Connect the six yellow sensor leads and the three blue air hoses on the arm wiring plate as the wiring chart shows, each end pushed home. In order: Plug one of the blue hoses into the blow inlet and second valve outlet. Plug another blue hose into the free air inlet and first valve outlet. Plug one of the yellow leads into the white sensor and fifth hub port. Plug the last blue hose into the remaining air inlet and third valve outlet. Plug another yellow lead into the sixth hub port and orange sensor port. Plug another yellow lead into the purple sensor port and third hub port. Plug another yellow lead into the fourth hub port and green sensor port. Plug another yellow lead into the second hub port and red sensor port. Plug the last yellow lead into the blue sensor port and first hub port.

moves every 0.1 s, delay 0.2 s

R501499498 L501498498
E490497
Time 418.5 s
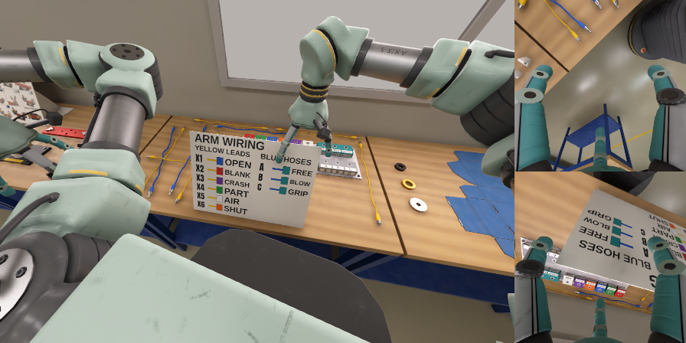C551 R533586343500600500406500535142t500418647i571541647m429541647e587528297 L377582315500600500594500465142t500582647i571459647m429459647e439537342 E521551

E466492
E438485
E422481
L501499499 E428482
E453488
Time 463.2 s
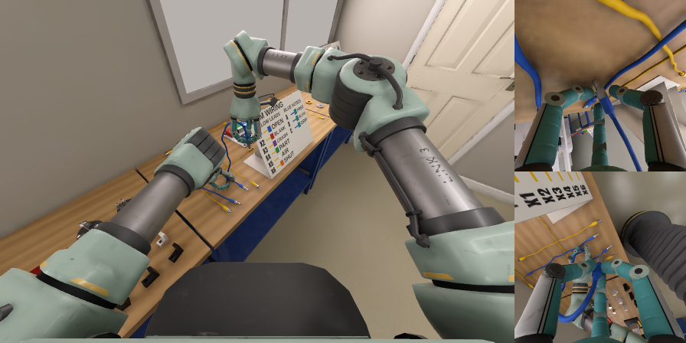C546 R494585368500600500487500401007t500485644i508505642m492505642e546529320 L470649379560577523463500593037t500529646i522486646m478486646e470561321 E500546

Lt500499500i505498501
Lm501500500
L499498498500500501500i506498502
L496496497501502504500
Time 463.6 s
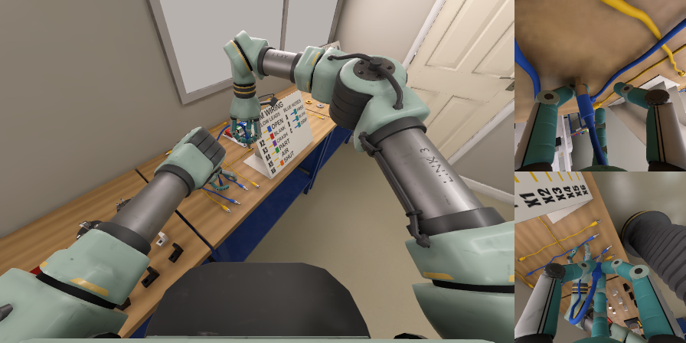C546 R494585368500600500487500401007t500485644i508505642m492505642e546529320 L470649379560577523463500593044t500531646i524486646m473484646e470561321 E500546

Rt500526483m523481479 L493493497501504507500i507498502
L488489495501507512500
L485485495501509516500e508486499
L483483495500510517500i500500501e508484498
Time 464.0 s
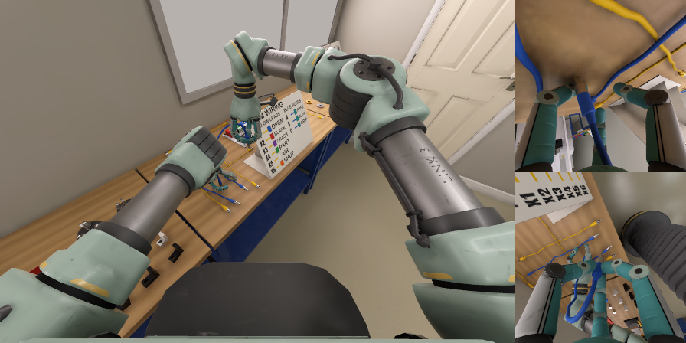C546 R494585368500600500487500401007t500485644i508505642m492505642e546529320 L468648378557579522465498594046t500531647i528484647m474485646e472559321 E500546

L484483495500510517500i497501499e509487498
L486486495500509514500i496501499
L490489496500507511500
L494493497
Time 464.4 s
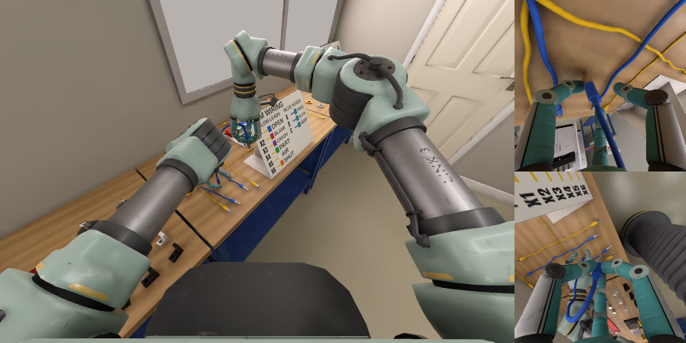C546 R494585368500600500487500401007t500485644i508505642m492505642e546529320 L463644377544588518476493597046t500531647i529484647m474485646e476554320 E500546

hold
hold
hold
hold
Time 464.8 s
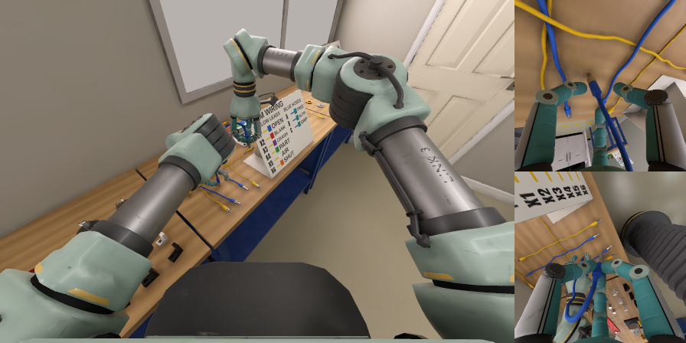C546 R494584368500600500487500401007t500485644i508505642m492505642e546528320 L461642376539591515481491598045t500531647i527484647m474485646e477552320 E500546

hold
Rt500526482i475482476m522481480
R502499497 L500498498
hold
hold
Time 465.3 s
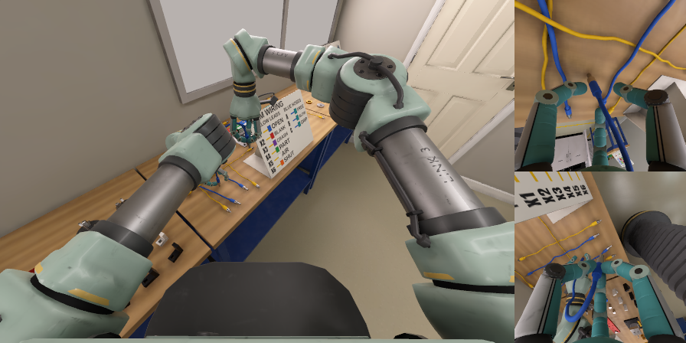C546 R494584368500600500487500401007t500485644i508505642m492505642e546528320 L461642376539591515481491598045t500531647i527484647m474485646e477552320 E500546

hold
hold
L497498494
L492497488
L485496479
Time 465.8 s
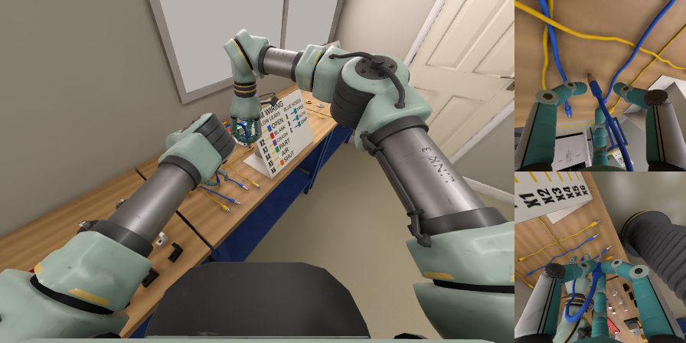C546 R494584368500600500487500401007t500485644i508505642m492505642e546528320 L460642376539591515481491598045t500531647i527484647m474485646e477552320 E500546

L479496473
L476496473498496499500
L478496480496493499500
R500499498 L487496495495490498500
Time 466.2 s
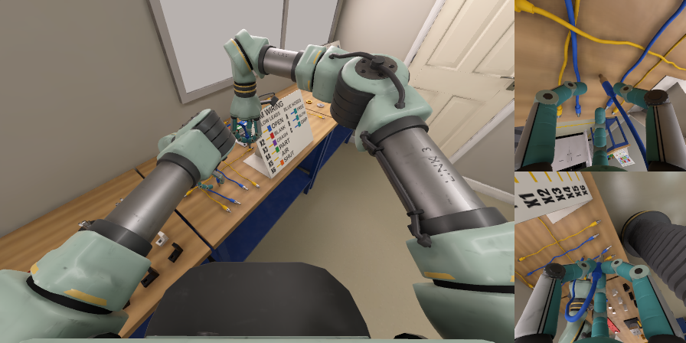C546 R494584368500600500487500401007t500485644i508505642m492505642e546528320 L455641370539591516480491598045t500531647i527484647m474485646e476549320 E500546

L498496508495489498500
L510499518
L517503522498495499500
L518508519499498500500
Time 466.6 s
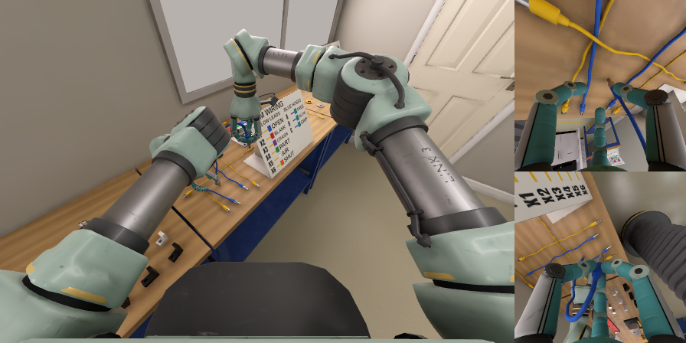C546 R494584368500600500487500401007t500485644i508505642m492505642e546528320 L453640370539591515470497595045t500531647i527484647m474485646e475550320 E500546

L515513513t500496500i496502500m503502500
Rt500527481i475481476m521480481 L510512506t500488500i489506500m510506500
L506508502t500495500i497502500m503502500
L503504500t500491497i488507495m512507495
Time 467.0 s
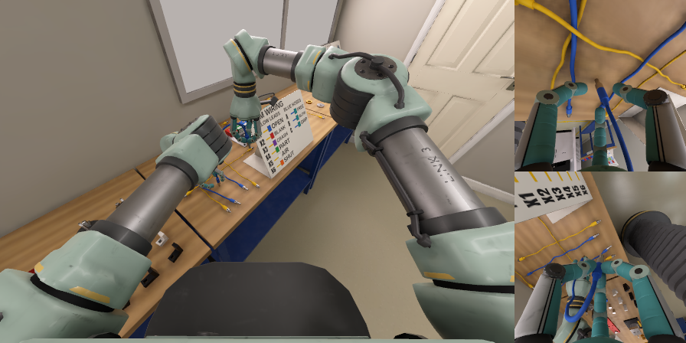C546 R494584368500600500487500401007t500485644i508505642m491505643e546528320 L457644376539591514469498595032t500524647i521488647m479487647e475554320 E500546

Lt500497500i497502500m503502500
Lt500492497i490506496m509506496
Lt500483492i479512488m520512488
Lt500499500i498501500m501501500
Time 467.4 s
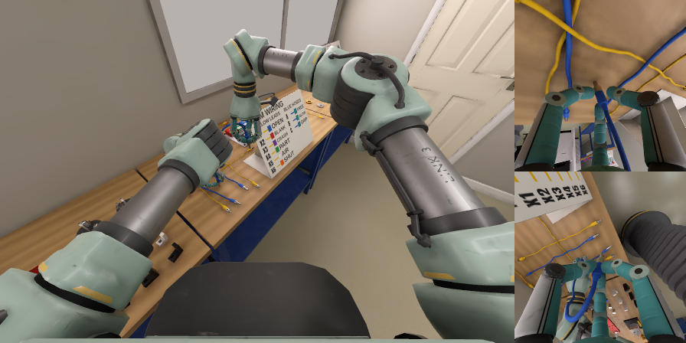C546 R494584368500600500487500401007t500485644i508505642m491505643e546528320 L458645376539591515468498595019t500518645i515491645m485491645e475555320 E500546

Lt500493497i491505495m509505496
Lt500485492i483510488m517510489
Lt500482490i480512485m521512485
Lt500480488i478514482m523513482
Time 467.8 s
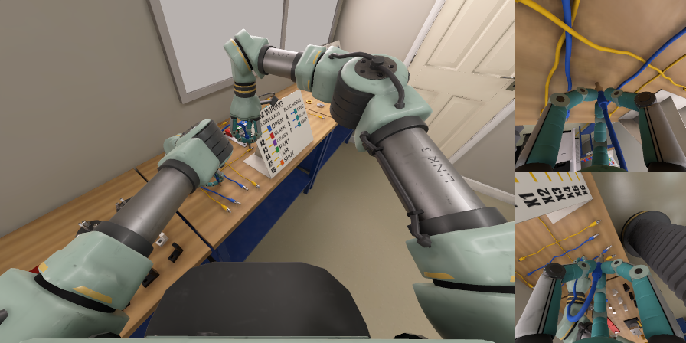C546 R494584368500600500487500401007t500485643i508505642m491505643e546528320 L458645376539591515468498595009t500514644i510494643m490494643e475556320 E500546

hold
Lm522513483
Lt500479486i475515479m524515480
Lt500477485i473516477m526516478
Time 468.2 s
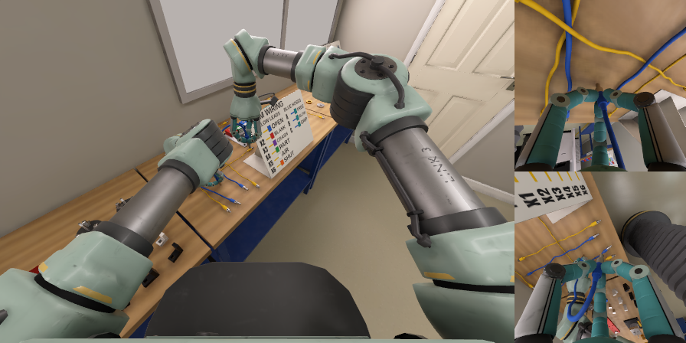C546 R494584368500600500487500401007t500485643i508505642m491505643e546528320 L458645376539591515468498595007t500513644i509494643m491494642e475556320 E500546

Lm527517477
Li473517476
hold
Lt500477485
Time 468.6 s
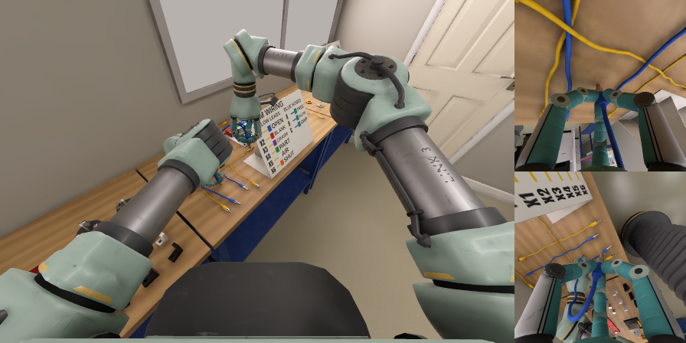C546 R494584368500600500487500401007t500485643i508505642m491505643e546528320 L458645376539591515468498595007t500513643i509494643m491494642e475556320 E500546

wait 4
R503499497 L498492499
R506499497 L495485500
R511499496t500526482i476481477 L490473501
R516498495 L485461502
R521498494 L481449503
R524498493 L477441504e482465503
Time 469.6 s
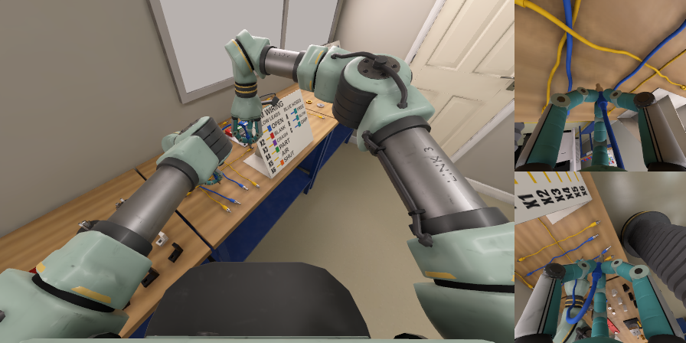C546 R496584368500600500486500401007t500485644i508505642m491505643e549528320 L455639376539591515468498595007t500513643i509494643m491494642e474552320 E500546

R524499493 L477440503
R522499493 L479444503
R518499494 L483456502
R513499495 L488468501
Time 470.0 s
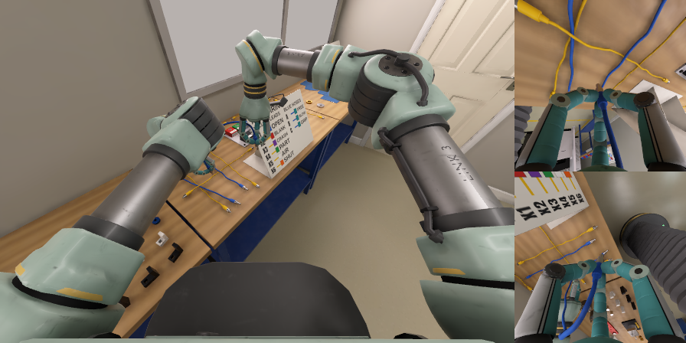C546 R502585366500600500487500401007t500485644i508505642m491505643e558527321 L449624378539591515468498595007t500513643i509494643m491494642e470540321 E500546

L493480500t500476484i474517477m526517477
hold
R502499498 L499495499
hold
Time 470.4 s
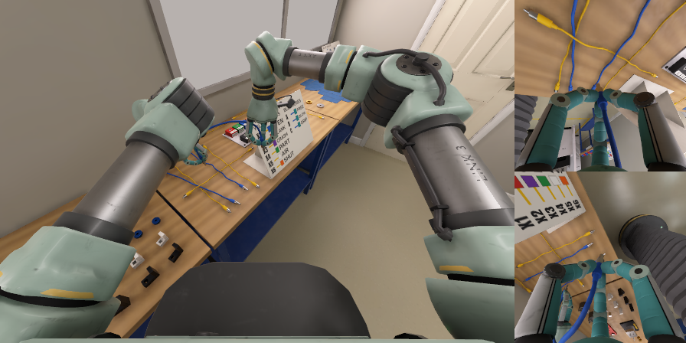C546 R506585365500600500487500401007t500485644i508505642m491505643e561527321 L445615379539591515468498595007t500513643i509494643m491494642e468536321 E500546

hold
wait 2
R500500498 L500500498
hold
hold
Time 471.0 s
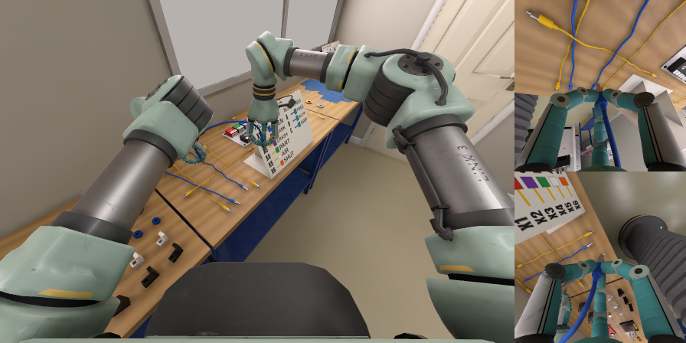C546 R506585365500600500487500401007t500485644i508505642m491505643e561527320 L445614379539591515468498595007t500513643i509494643m491494642e468536321 E500546

hold
hold
R496496499500501501500 L497492499500500501500
R490493499501503502500 L492483500500500502500
R479488501503506504500t500527481i477480477m521481481 L484468502500500504500
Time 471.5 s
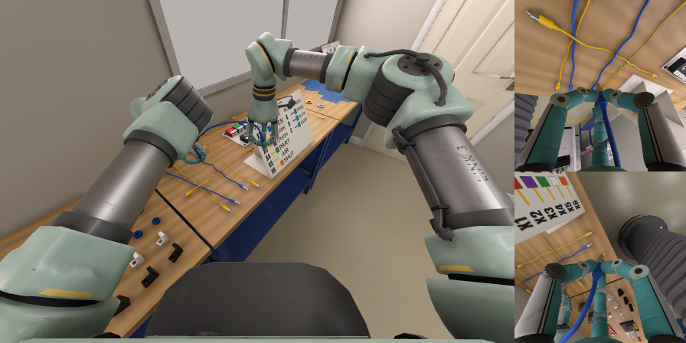C546 R506585365500600500486500401007t500485644i508505642m491505643e561527320 L445615379539591515468498595007t500513643i509494643m491494642e467536321 E500546

R470483502504509505500 L476454503500501506500
R461478503505511507500 L470442504500501508500
R456475503506513508500 L465435504499502510500
R453474503506514509500 L464431504499502510500
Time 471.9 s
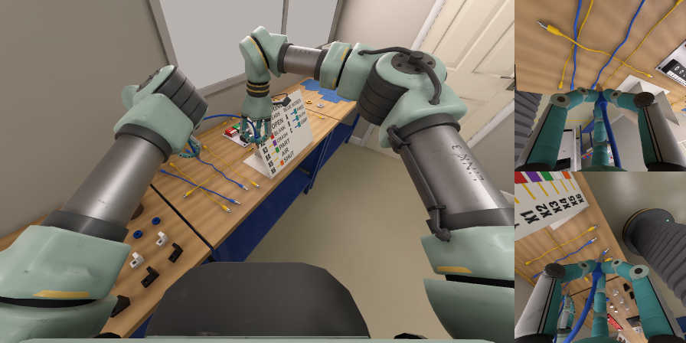C546 R496580367494600504477503403007t500485643i508505642m491505643e556526320 L437601380533593514469496595007t500513643i509494643m491494642e465530320 E500546

R453474504506514510500 L464430505499502510500i475518477m526518477
R455475504505513510500 L465432505499501510500
R459476503505512509500 L468437504499501509500
R466480502504510508500 L474448503500501508500
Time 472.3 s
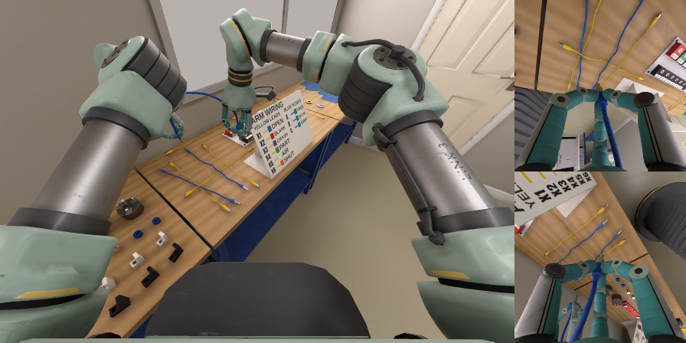C546 R483573368487599510464505407007t500485643i508505642m491505643e547525319 L427582382524596513472494596007t500513643i509495642m491495642e457521318 E500546

R475485501503507506500 L481461501
R486491500 L489477499500500503500
R495495499501502502500
L500494499500500501500
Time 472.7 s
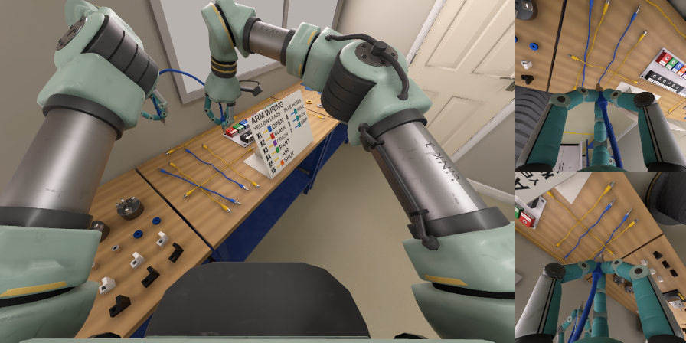C546 R474568370481597515456505411007t500485643i508505642m491505643e541524318 L420569383517598512473493596007t500513643i509495642m491495642e450517317 E500546

R501498498
hold
hold
hold
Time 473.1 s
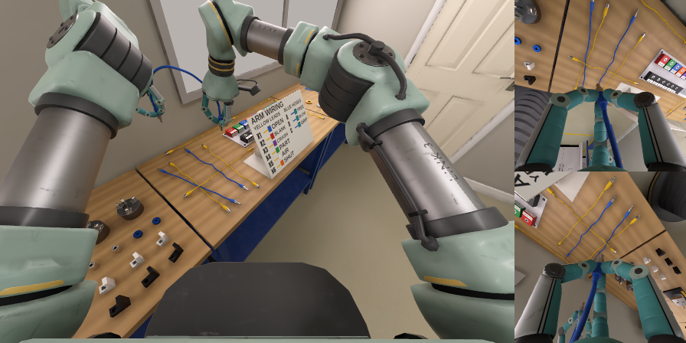C546 R473568370481597516455505411007t500485643i508505642m491505643e540523318 L419568383517598512473493596007t500513643i509495642m491495642e449517317 E500546

hold
L502499497
hold
hold
L502498497
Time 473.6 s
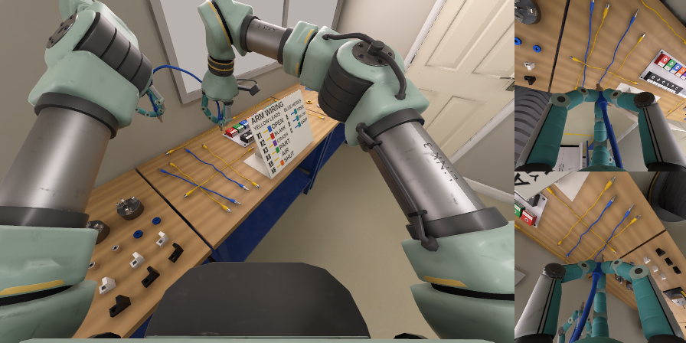C546 R473568370481597516455505411007t500485643i508505642m491505643e540523318 L419568383517598512473493596007t500513643i509495642m491495642e449517317 E500546

hold
hold
hold
B500499500
B502497501
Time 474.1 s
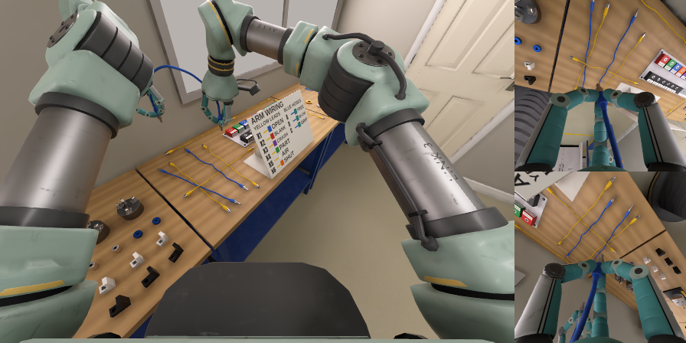C546 R473568370481597516455505411007t500485643i508505642m491505643e540523318 L419568383517598512473493596007t500513643i509495642m491495642e450516317 E500546

Lt500476483m525518477 B506494502
B509491502
B512487503
B515484504
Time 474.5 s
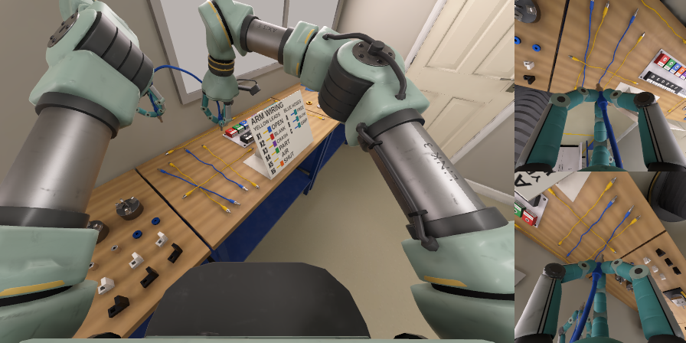C546 R473568370481597516455506411007t500485643i508505642m491505643e541524319 L420568383517598512473492596007t500513643i509495642m491495642e450517318 E500546

B518481505
B520478505
B523475506
B526472507
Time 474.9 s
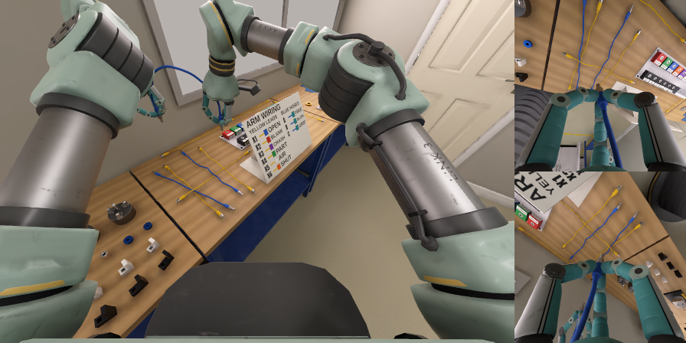C546 R473568370481597516455505411007t500485643i508505642m491505643e540524317 L420568383517598512473493596007t500513643i509495642m491495642e449517316 E500546

B529469508
B531466508
B533464509
B536461510
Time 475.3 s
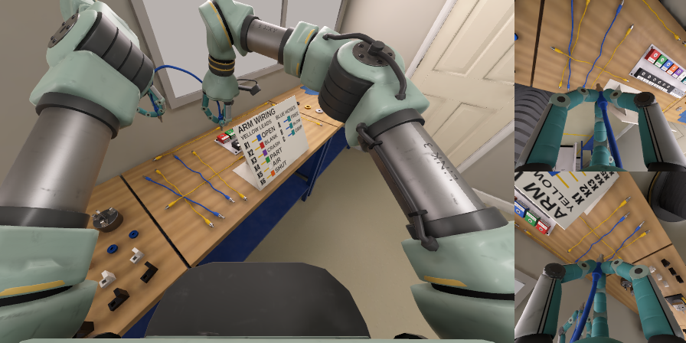C546 R473568370481597516455505411007t500485643i508505642m491505643e541524318 L420568383517598512473492596007t500513643i509495642m491495642e450517317 E500546

B539459510
B541456511
B542454511
B544452512
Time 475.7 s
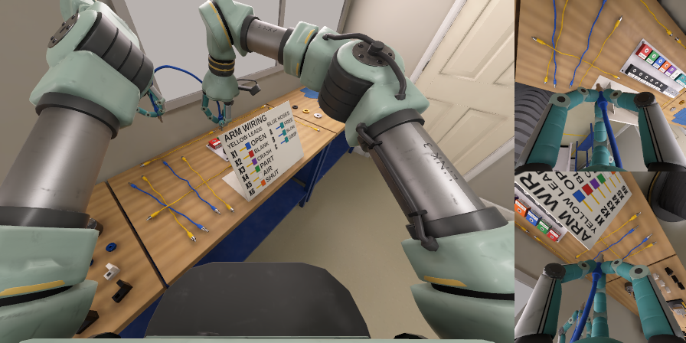C546 R473568370481597516455505411007t500485643i508505642m491505643e540524318 L420568383517598512473492596007t500513643i509495642m491495642e450517317 E500546

Rt500526482i478480477m520481482 B546451512
B548450513
Lt500475483i475518478m525519477 B549448513
B550446513
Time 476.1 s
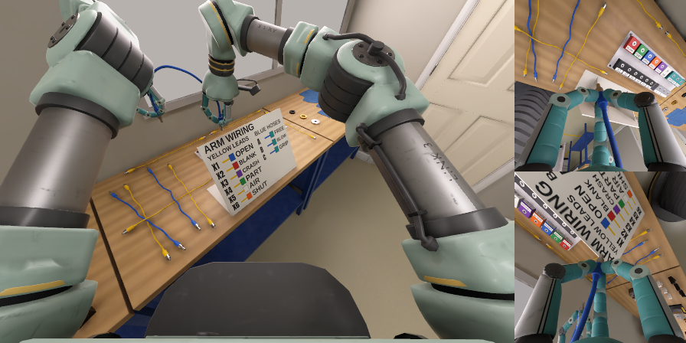C546 R473568370481597516455505411007t500485644i508505642m491505643e540524318 L419568383517598512473492596007t500513643i509495642m491495642e449517317 E500546

B551445514
B552444514
B553444514
B553443514
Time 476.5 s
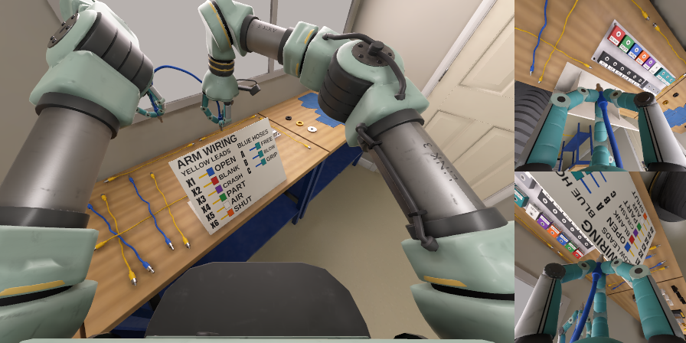C546 R473568370481597516455505411007t500485644i508505642m491505643e540523318 L419568383517598512473493596007t500513643i509495643m490495642e450517317 E500546

B554443514
B554442514
B554442515
B554442515
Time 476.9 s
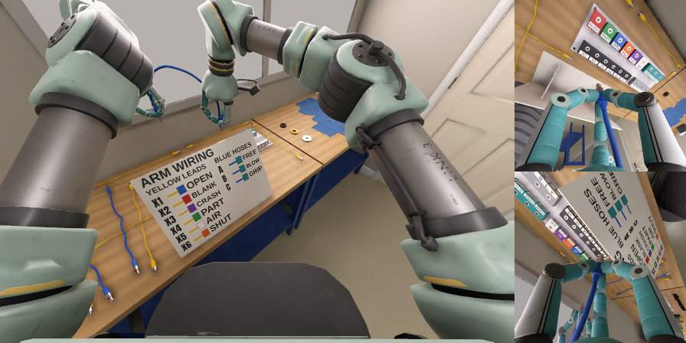C546 R473568370481597516455505411007t500485644i508505642m491505643e540523318 L419568383517598512473493596007t500513643i509495643m490495642e449517317 E500546

B554443514
B553444514
B552444514
B551445514
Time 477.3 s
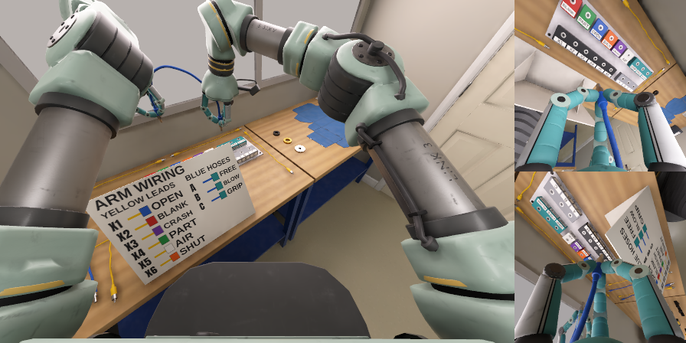C546 R473568370480597516455505411007t500485644i508505642m491505643e537523315 L419568383517598512473493596007t500513643i509495643m490495642e447516314 E500546

B551446513
B550447513
B548448513
B546450513
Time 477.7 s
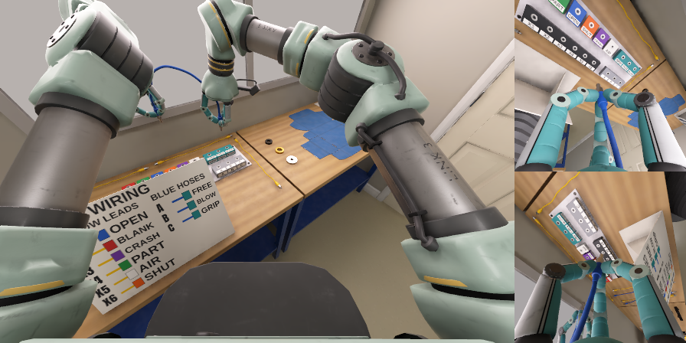C546 R473568370481597516455505411007t500485644i508505642m491505643e540523318 L419568383517598512473493596007t500513643i509495643m490495642e449516317 E500546

B545452512
B543454511
B541456511
B539458510
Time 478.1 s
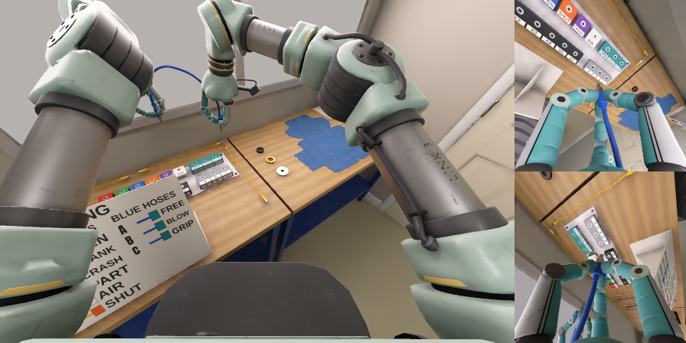C546 R473568370480597516455505411007t500485644i508505642m491505643e540523318 L419568383517598512473493596007t500513643i509495643m490495642e449516317 E500546

Li476518479 B537461510
B534463509
B532466509
B529468508
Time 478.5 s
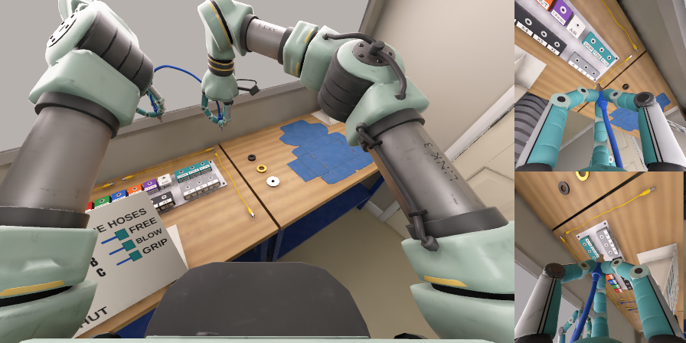C546 R473568370480597515455505411007t500485644i508505642m491505643e540523317 L419568383516598512473493596007t500513643i509495643m490495642e449516316 E500546

B527471507
B524474506
B521477506
B518480505
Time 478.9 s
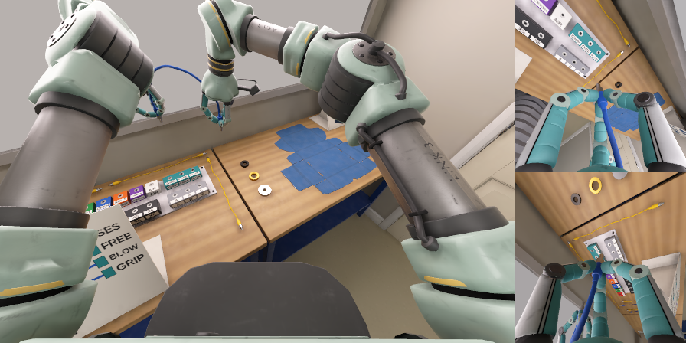C546 R473568369480597516455505411007t500485644i508505642m491505643e539523316 L419568383516598512473493596007t500513643i509495643m490495642e448516315 E500546

B516483504
B513486503
B510489503
B506493502
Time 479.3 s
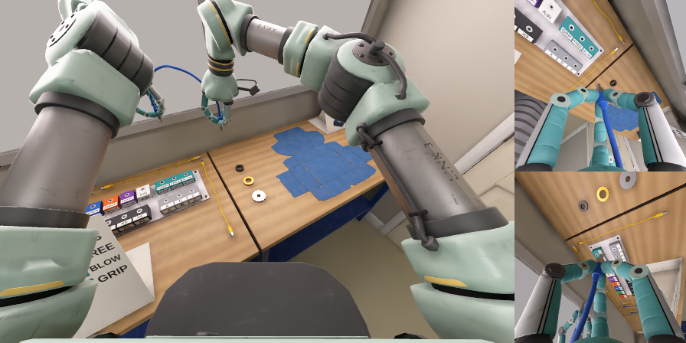C546 R473568369480597516455505411007t500485644i508505642m491505643e540523317 L419568383516598512473493596007t500513643i509495643m490495642e449516316 E500546

B503497501
hold
hold
hold
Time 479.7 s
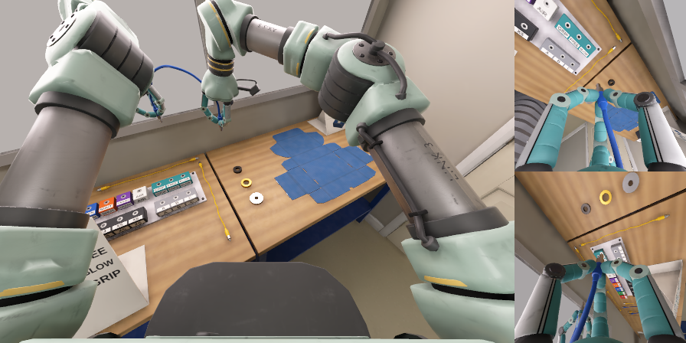C546 R473568369480597516455505411007t500485644i508505642m491505643e540523317 L419568383516598512473493596007t500513643i509495643m490495642e449516316 E500546

Rt500527481i478480478m519480482 Lt500474482m524518478
hold
hold
Rt500526482
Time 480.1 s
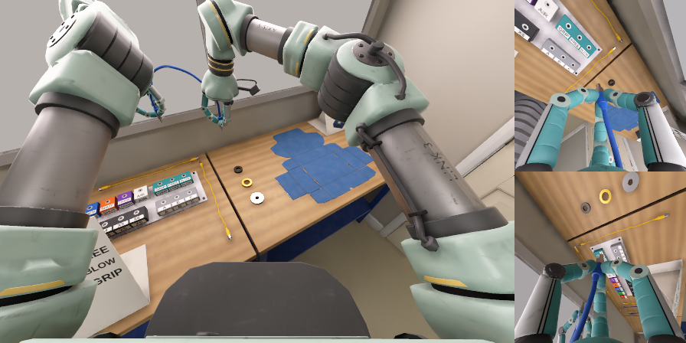C546 R473568370481597516455505411007t500485644i508505642m491505643e540523318 L419568383517598512473493596007t500513643i509495643m490495642e450517317 E500546

hold
hold
R501502498 L501504497
R501508498 L501512498
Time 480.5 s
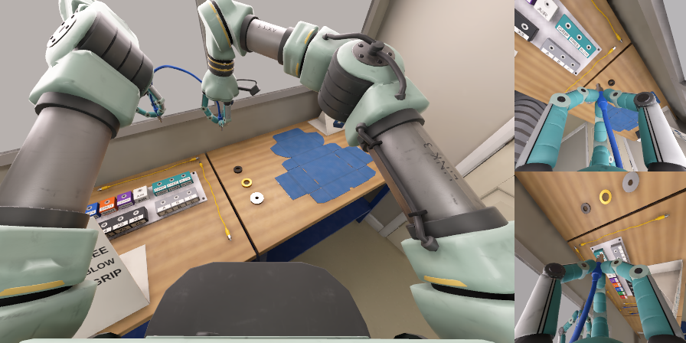C546 R473568370481597516455505411007t500485644i508504642m491504643e540523318 L419568383517598512473493596007t500513643i509495643m490495642e450516317 E500546

R501516498 L501525498
R501524498 L500537498
R500531499 L499547498
R499535498 L498554498
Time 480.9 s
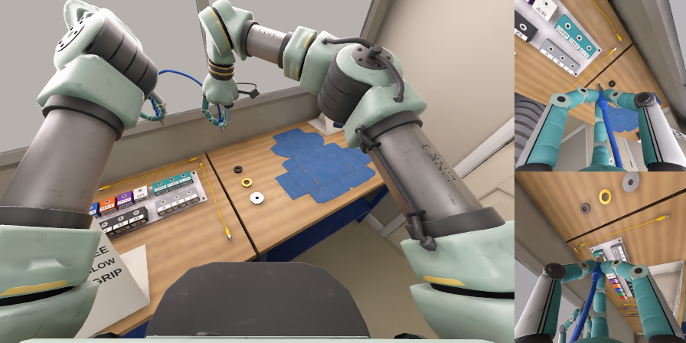C546 R473573370481597516455505411007t500485644i508504642m491504643e541526319 L419576383517598512473493596007t500513643i509495643m490495642e451519318 E500546

R498537498 L498557498
R498538498 L498559498
R499539498 L499559497
R499539498 L499560497
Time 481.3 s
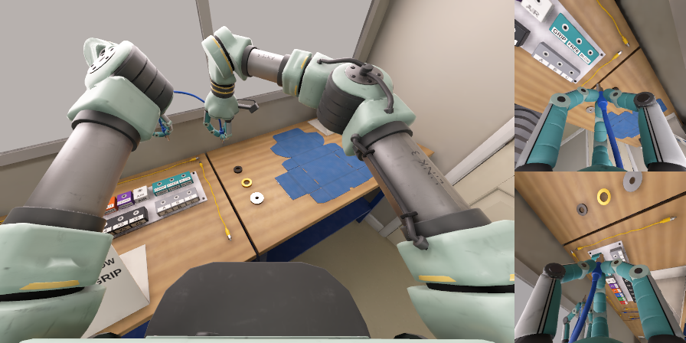C546 R472584370481597516455505411007t500485644i508504642m491504643e542533321 L418592383517598512473493596007t500513643i509495643m490495642e453528321 E500546

R499539499 L498559497
R499539498 L498559497
R499539498500499500500 L498557498
R499538498 L498555498500499500500
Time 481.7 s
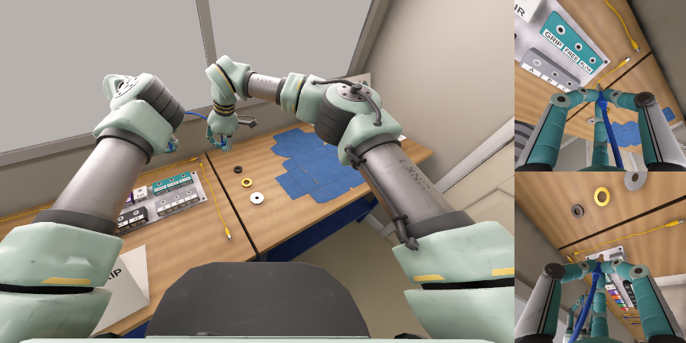C546 R471598370481597515455505411007t500485644i508504642m491504643e542540322 L417613383517598512473493596007t500513643i509495643m490495642e454539323 E500546

R500537498 L499549498
R500534498 L500542498
R501527498 L501531498
R502520498 L501521498
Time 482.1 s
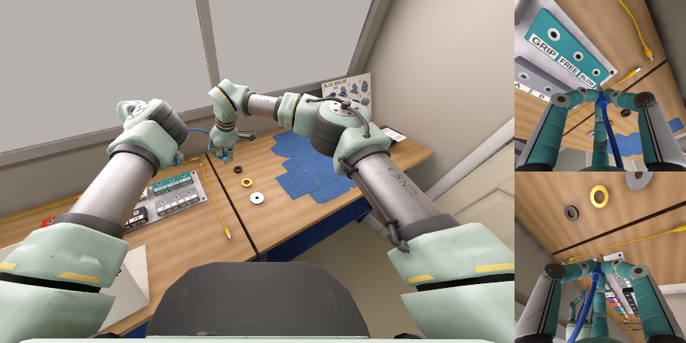C546 R471608370480597515456505410007t500485644i508504642m491504643e543548323 L417627383517598512472493596007t500513643i509495643m490495642e452550324 E500546

R502511498 L501511498
hold
hold
hold
